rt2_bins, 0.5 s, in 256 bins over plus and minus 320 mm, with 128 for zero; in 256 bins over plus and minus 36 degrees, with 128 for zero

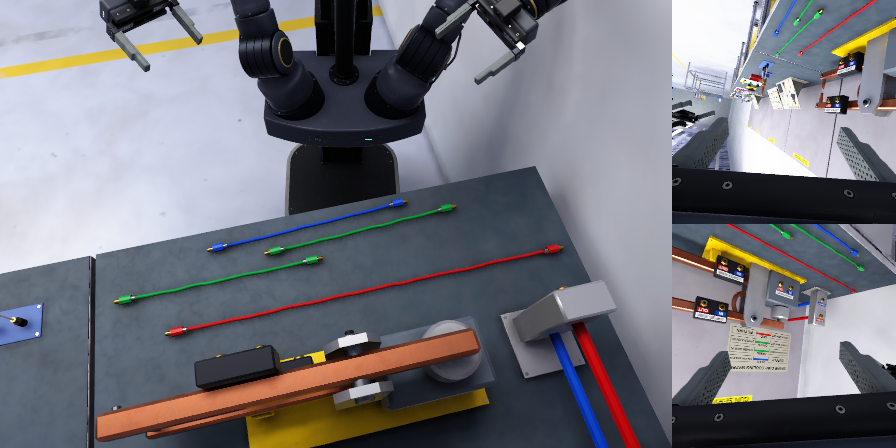R 287 -326 403, 64 63 -43, -75 63 -19, 110. L 305 209 402, 44 -80 -40, 85 52 -10, 110. Base. Camera 927 -20 1005, -42 0 -91, 1 100 -1

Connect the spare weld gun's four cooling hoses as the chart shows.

0 128 126 128 129 128 128 0 128 126 128 128 128 128 0 146 86 156
